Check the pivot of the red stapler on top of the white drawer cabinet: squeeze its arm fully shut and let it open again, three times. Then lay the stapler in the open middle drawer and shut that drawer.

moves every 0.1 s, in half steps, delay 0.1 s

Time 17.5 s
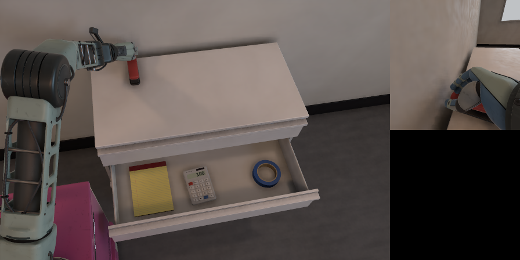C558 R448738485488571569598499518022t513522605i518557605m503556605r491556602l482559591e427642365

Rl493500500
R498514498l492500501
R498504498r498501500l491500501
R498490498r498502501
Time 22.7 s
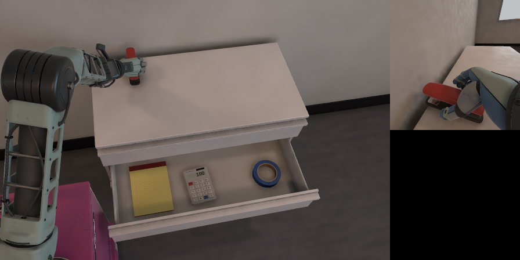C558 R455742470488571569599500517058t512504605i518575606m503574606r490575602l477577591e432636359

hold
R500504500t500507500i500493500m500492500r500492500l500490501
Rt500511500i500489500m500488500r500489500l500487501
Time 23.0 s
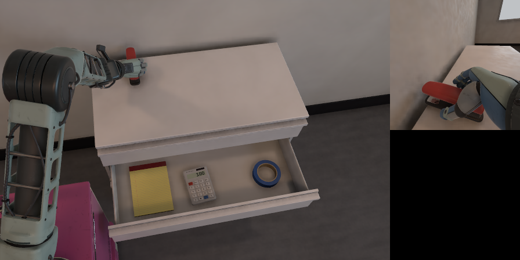C558 R455742470488571569598500517058t512504605i518575606m503574606r490575602l477576591e432637359

Rt500511500i500489500m500488500r500489500l500489500
Rt500510500i500488500m500489500r500488500l500491499
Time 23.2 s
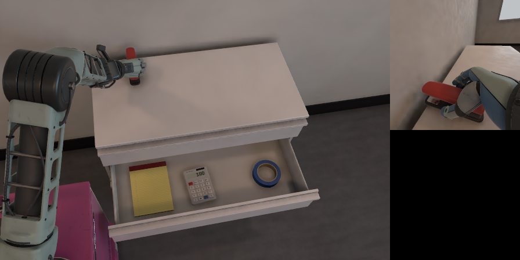C558 R455742470488571569598500517042t513511605i518567606m503565606r490567602l477566592e432637359

Rt500509500i500494500m500494500r500495500l500497500
Rt500503500i500499500m500499500r500495500l500497500
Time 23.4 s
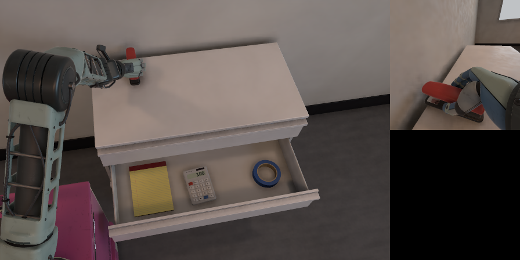C558 R455742470488571569598500517032t513516605i518561606m503560606r490560603l477561592e432637359

Rt501510497i500493498m500497498r500495500l500495500
Rt502522493i499486496m500493497
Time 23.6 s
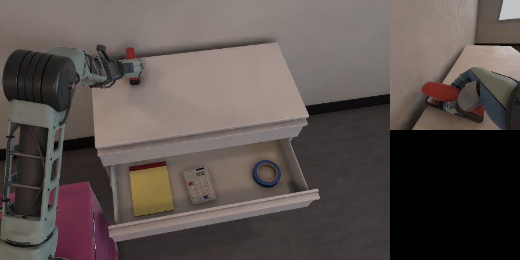C558 R455742470488571569598500517032t513517605i518562606m503560606r490558603l477560592e432637359

Rt503529489i499481494m500490496l500498500
Rt503530489l500498500
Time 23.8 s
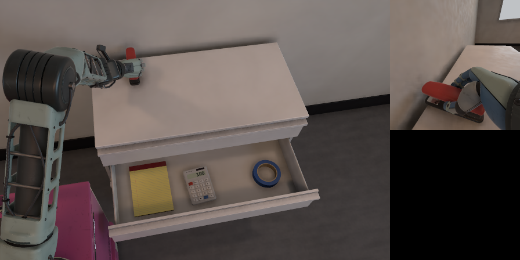C558 R455742470488571569598500517029t513518604i517561605m503559605r490555603l477557592e432637359

R498490498t503531489i500480494m501490497r500498500e488492495
R498470498500504500500
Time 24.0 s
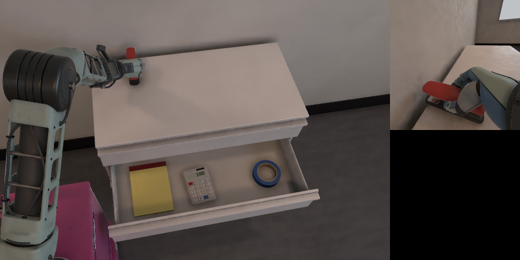C558 R455742470488571569598500517028t513519604i517561605m503559605r490555603l477557592e431636359

R509452488500508500500t502529490
R529442471500512500500t501525492i499484496m500492498r500495498
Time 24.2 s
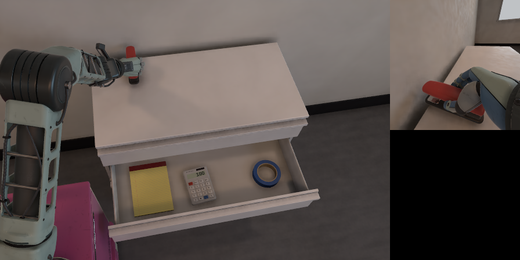C558 R455738470489571569599500516028t513518604i518560605m503558605r490554603l477557592e429633356

R551454451500516500500t501521494i499486497m500494498r500496499
R567474435500516500500t501518495i499488497m500495498r500498499
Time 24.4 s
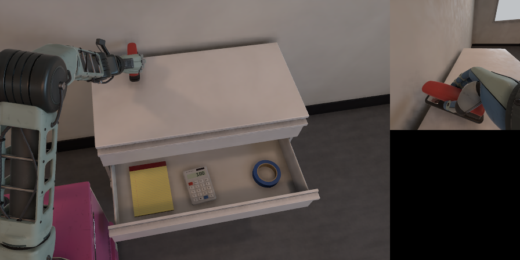C558 R459732466492571570599500511029t513518604i517560605m503558605r490553602l477557592e429630352

R578494428500516500500t500515497i500489498
R580504426500516500500t500513497i500490498m501496499r500499500
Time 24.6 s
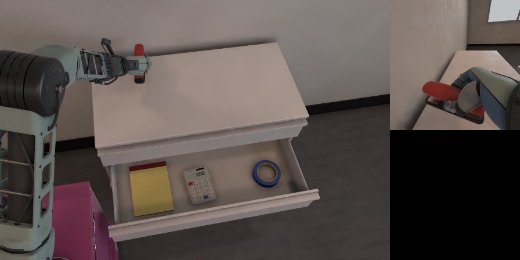C558 R467730459496571570600501505029t513517604i517560605m503558605r489553602l477556592e432627348

R580504426500516498500t500515497
R578502426500516498500t500518496i500490498
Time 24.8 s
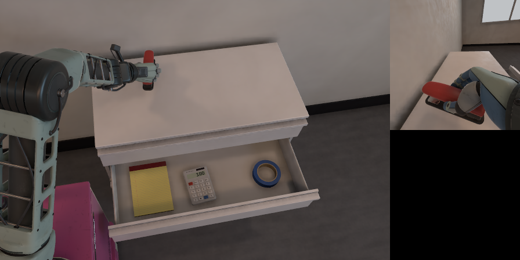C558 R476730451501571570600500499030t513516605i517560605m503558605r489553602l477556592e434625345

R578502428500516500500t501520495i500488497m500495498
R578504428500516500500t501521494
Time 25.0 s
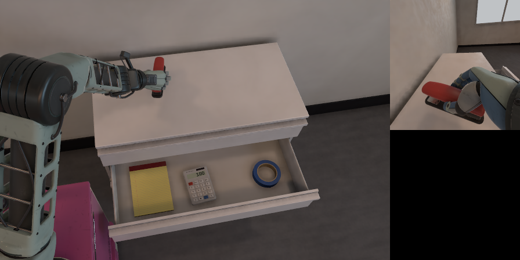C558 R485730443505571570600500493030t512517605i518560606m503558606r489553603l477556592e437623342

R580502426500516500500
R578502426500516500500
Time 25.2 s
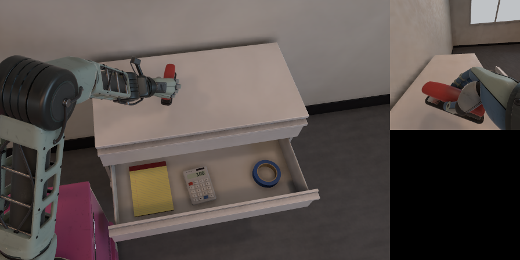C558 R494730435509571570599500487029t512517604i518560605m503558605r489553603l477556592e440622339

R578504428500516500500t501522494i500487497
R576502428498516500500m501495498r500499499
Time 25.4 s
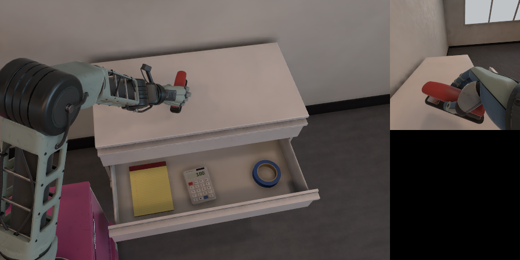C558 R503731428513571569598500481029t512517604i518560605m503558605r489553603l477557592e443621337

R578498426500516500500
R578500428500516500500
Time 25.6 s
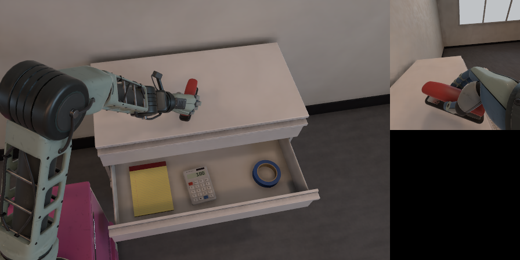C558 R512731420518571568597500475029t512517604i518560606m503558605r489553602l477557592e445620334

R580500428500516500500t501521495r500498499
R578498428500516500500
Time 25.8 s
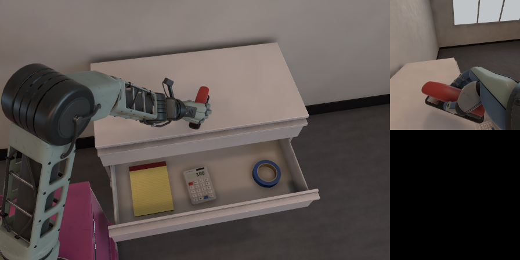C558 R521731412521571567595500469029t512517604i518560606m504558605r489553602l477557592e448620332

R580500426500516500500
R578500428500516500500
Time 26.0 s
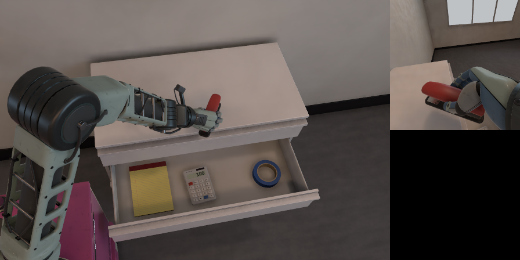C558 R530731404525571566593500464029t512517605i518559606m504558605r489553602l477557592e451620330

R578506428500518500500t501520495i499489497m500496499r501499500l501499500
R576514428500518500500
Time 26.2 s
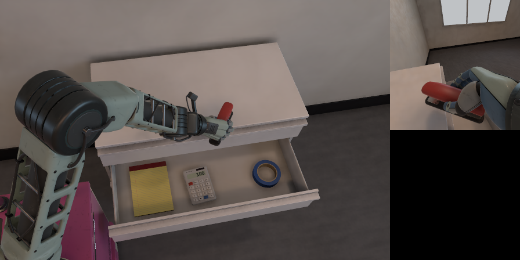C558 R538731397529571564591501458029t512517605i518559606m504558605r489553602l477557592e455621328

R567536437500518498500
R553562451500518498500t502520495
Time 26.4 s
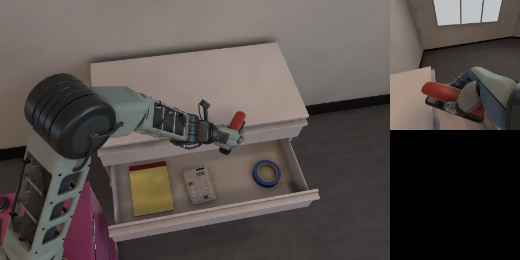C558 R547733389533571562588501452029t512517605i518559605m503558605r490553602l478557592e459623329

R534580468498514500500e546544538
R515576485500510500500e536544540
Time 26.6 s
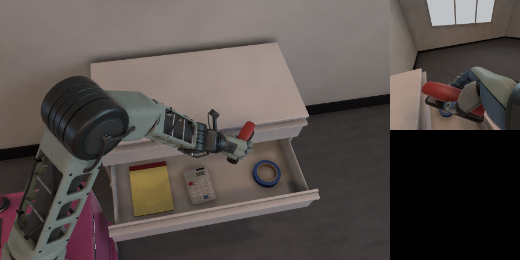C558 R552741385538571560584500446029t512517605i518559605m503558605r490553602l478557592e465628333

R504562494500508500500e526536531
R500542498500506500500
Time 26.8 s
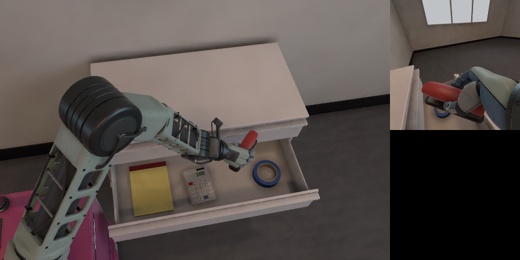C558 R554749384539571558583500444029t512517605i518560605m503558605r490553602l478557592e468632336

R498524498
hold
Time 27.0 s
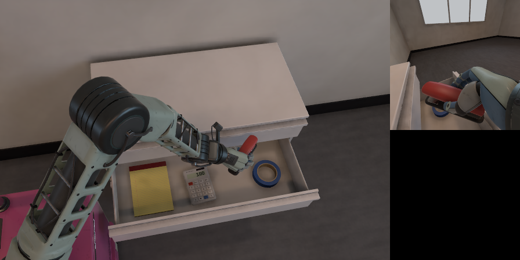C558 R554753384540571558582500442029t512517605i518560605m503558605r490553602l478557592e469634338

hold
hold
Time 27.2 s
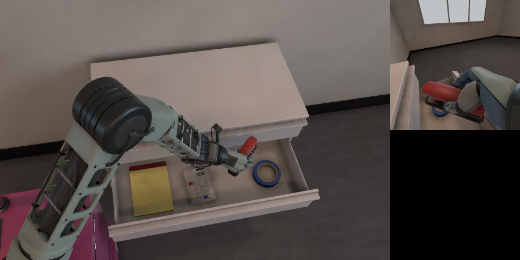C558 R554754383540571558582500442029t512517605i518560605m503558605r490553602l478557592e470634338

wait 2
R498496500t503521494i499488497l499499499
hold
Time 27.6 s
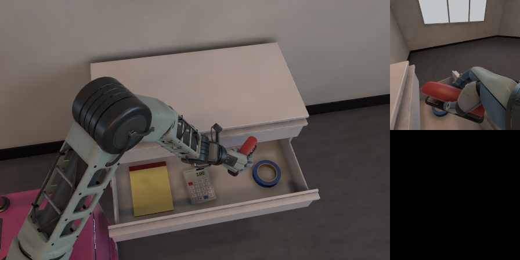C558 R554754383540571558582500442029t512517605i518560605m503558605r490553602l478557592e469634338

hold
hold
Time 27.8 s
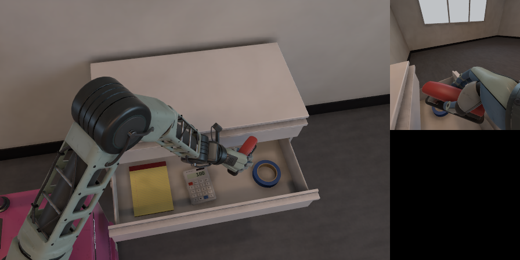C558 R554753384540571558582500442029t513517604i517560605m503558605r490553602l477557591e469634338

R500518500t501521494i500486496m500495498
R500540500
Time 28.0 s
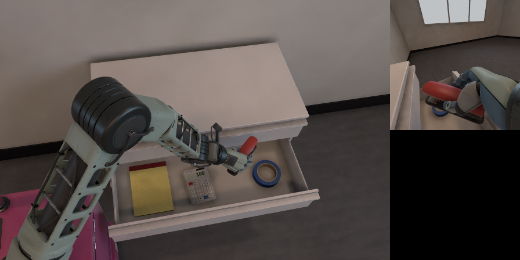C558 R554754384540571558582500442029t513517604i517560605m503558606r490553602l477557591e470635338

R500566500
R502584500t501522494
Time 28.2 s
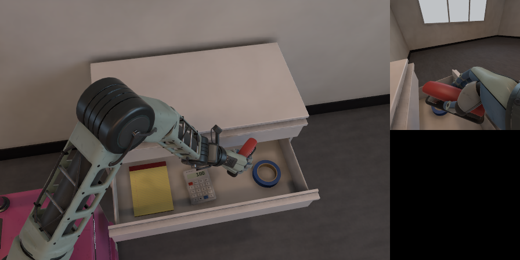C558 R554759384540571558582500442029t513517604i518560605m503558605r490553602l477557591e474639341

R502596500
R502600500
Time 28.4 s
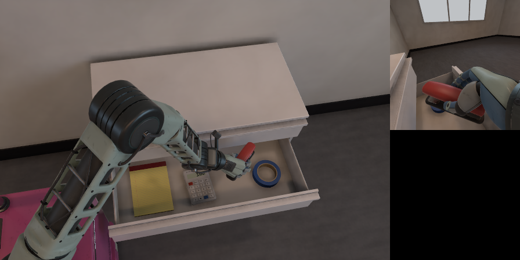C558 R554769384540571557582500442029t513517604i518560605m503558605r490553602l477557591e479647344

R502604500
R502600500
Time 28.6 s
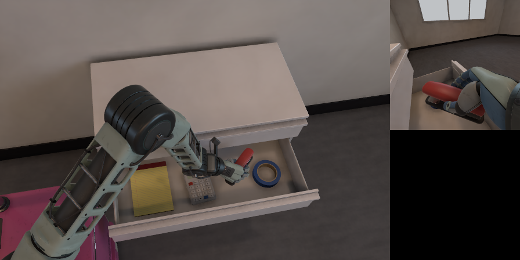C558 R555780384540571557581500442029t513517604i518560605m503558605r490553602l477557591e484655348

R500598500
R500590500
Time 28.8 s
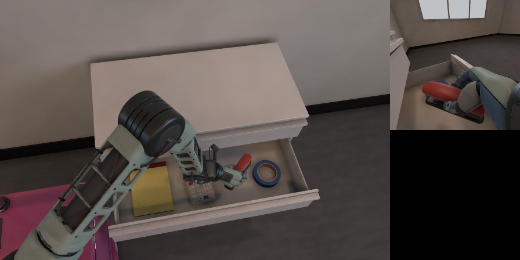C558 R555792384540571557582501442029t513517604i518560605m503558605r490553602l477557591e489665351

R500576500
R500560498
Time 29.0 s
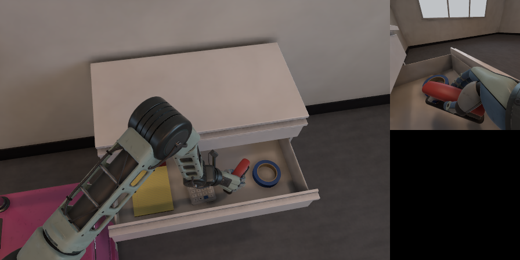C558 R555801384540571557581501442029t512517604i518560605m503558605r490553602l477557591e492672353

R500544500e507540514
R498534500t502521494i499487497l501499500
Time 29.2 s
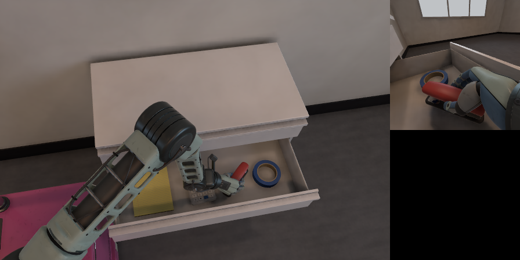C558 R555807384541571557581501442029t512517604i518560605m503558605r490553602l477557591e493677355

R498524500
R500518498
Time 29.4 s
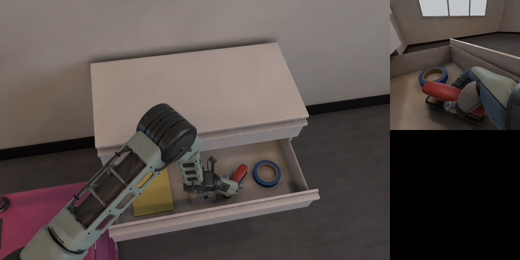C558 R555811384540571557581501442029t513517604i517560605m503558605r490553602l477557591e494680356

R500512498
hold
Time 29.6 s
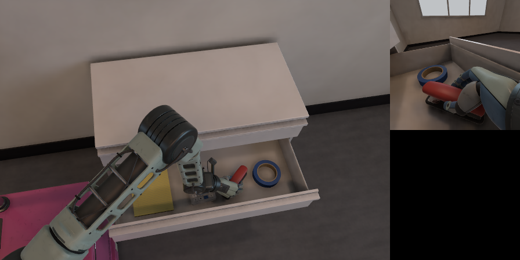C558 R555812384541571558581501442029t513517604i517560605m503558605r490553602l478557591e494681356

hold
Rt500511498i500493499m501498500l500500501
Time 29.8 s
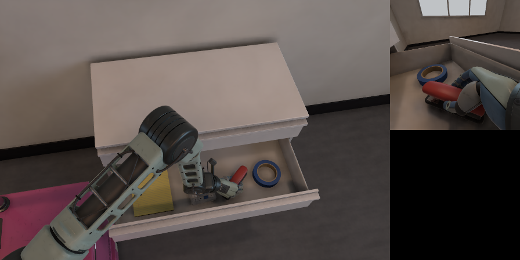C558 R555812384540571558582501442029t513517604i517560606m503558605r490553602l478557592e494681356

R498500498t499500500i500499500m500500501r500500501l499500500
R498498498t500499500i500501500m500501500r500502500l500502500
R500498500t500498500i500503500m500503500r500503500l500503500
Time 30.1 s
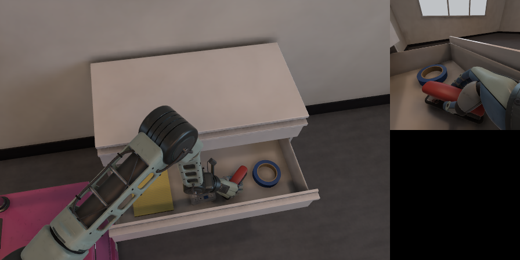C558 R555812384541571558581501442032t513516604i517561606m503558606r490553603l477557592e494681356

Rt500497500i500504500m500504499r500504499l500504500
Rt500493500i500507500m500509500r500512500l500511500
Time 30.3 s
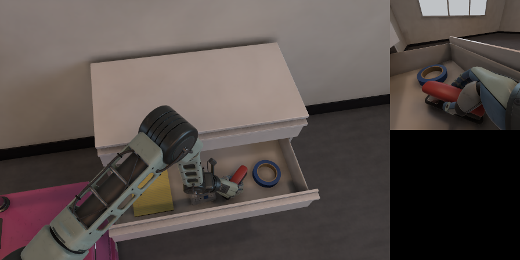C558 R556812384540571557581501442035t513514604i517563606m503561606r490556602l477560592e494681356

Rt500488500i500512500m500514500r500518500l500514500
Rt500491500l500514499
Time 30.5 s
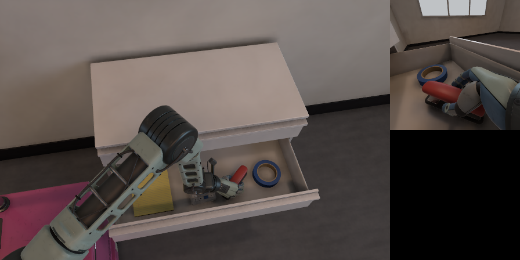C558 R556812384540571557581501442047t513509605i517570606m503568606r490566603l477569592e494681356

Rr500510500
hold
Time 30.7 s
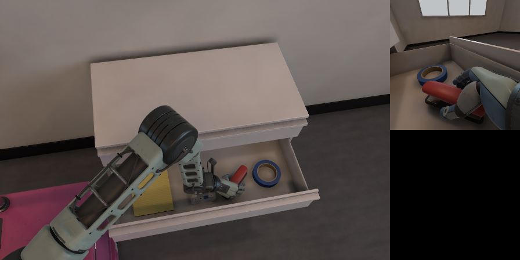C558 R556812384540571557581501442058t513504605i517575606m503574606r490573602l477576591e494681356

R498496500t499500500
R498478498
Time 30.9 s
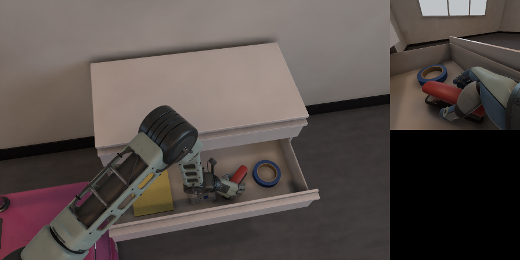C558 R555812384540571557581501442059t513504604i517575606m503575606r490575603l477576591e494680356

R500456498
R500432498500496500500
